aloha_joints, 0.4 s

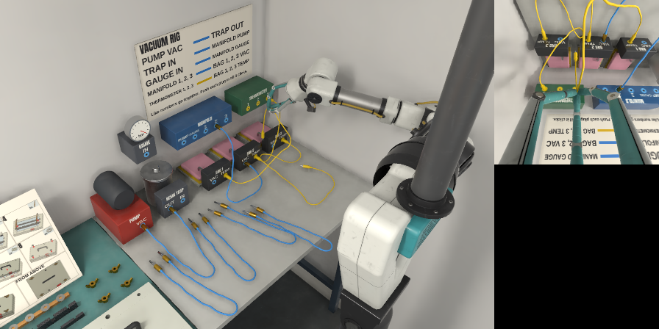R joints 24 64 -24 105 46 -58 -30, 684 -493 257, 70 -1 -71, 37 86 35, 0, tips 0 -5 200, 6 4 201, -4 3 201. Torso joints 532. Base. Camera -149 555 1101, 51 -57 -64, -74 -67 0
[0.420, 1.118, -0.427, 1.831, 0.810, -1.008, -0.521, 0.00, 0.000, -0.005, 0.200, 0.006, 0.004, 0.201, -0.004, 0.003, 0.201, 0.532, 0.000, 0.000, 0.000]

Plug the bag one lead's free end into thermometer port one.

[0.352, 0.926, -0.195, 1.822, 0.738, -1.171, -0.681, 0.00, 0.000, 0.002, 0.198, -0.002, -0.002, 0.197, 0.004, -0.002, 0.197, 0.532, 0.000, 0.000, 0.000]
